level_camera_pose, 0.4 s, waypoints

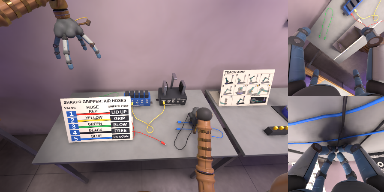R 412 759 554, 29 80 52, -35 -42 84, 13, tips 0 -16 176, 19 4 178, 0 17 177, -15 0 177. L -361 304 635, 0 100 0, 100 0 4, 195, tips 0 110 179, 110 0 179, 0 -110 179, -110 0 179. Base. Camera 781, 0 69 72, 100 0 0
R603690388529580552465458584013t500500500i500500500m500500500r500500500 L410576409500600500600500504195t500500500i500500500m500500500r500500500 B500500500

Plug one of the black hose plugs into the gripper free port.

R603691389529580552466457584000t500509495i480495489m500486491r515500490 B501500501
